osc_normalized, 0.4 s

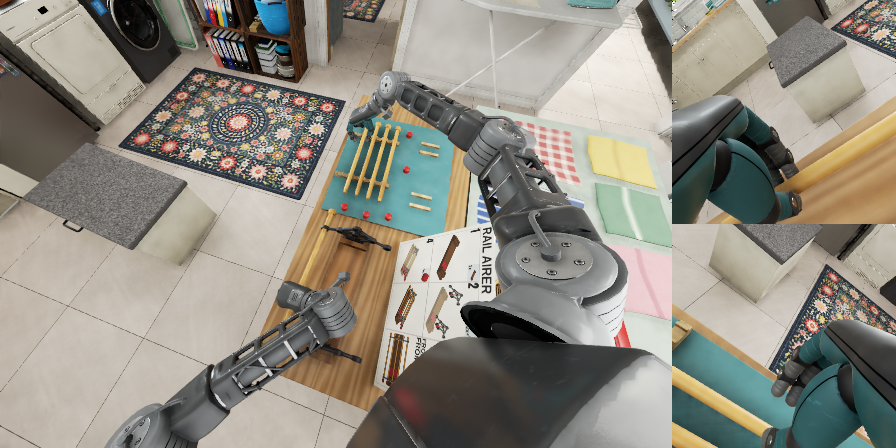R 567 -594 956, -13 -6 -99, 90 42 -14, 28, tips 15 25 124, 23 68 125, 6 68 125, -10 40 66. L 340 -33 920, 8 4 -100, -92 -38 -9, 9, tips 15 -35 124, 23 -59 125, 6 -59 125, -10 -43 56. Base. Camera 200 -45 1589, 28 -31 -91, -74 -67 0

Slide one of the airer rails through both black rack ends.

[0.000, 0.000, 0.000, 0.000, 0.000, 0.000, 0.42, 0.000, 0.000, 0.000, 0.000, 0.000, 0.000, 0.000, 0.000, 0.000, 0.000, 0.000, 0.000, -0.041, 0.065, 0.008, 0.000, 0.000, 0.000, 1.00, 0.000, 0.000, 0.000, 0.000, 0.000, 0.000, 0.000, 0.000, 0.000, 0.000, 0.000, 0.000, 0.000, 0.000, 0.000]
